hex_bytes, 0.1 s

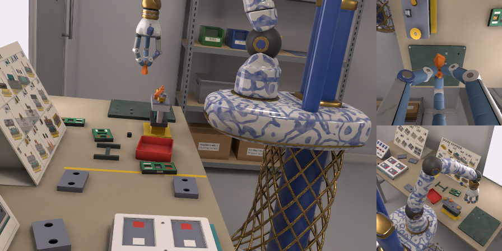R -125 224 1468, -1 100 -1, -93 -1 38, 9, tips 0 -11 146, 11 6 147, -12 6 146. Base. Camera 426, 3 29 96, 99 -12 0

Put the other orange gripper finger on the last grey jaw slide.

8377CB8018008045D6FFF8008008007FB80C7FA80780F7FD800800800
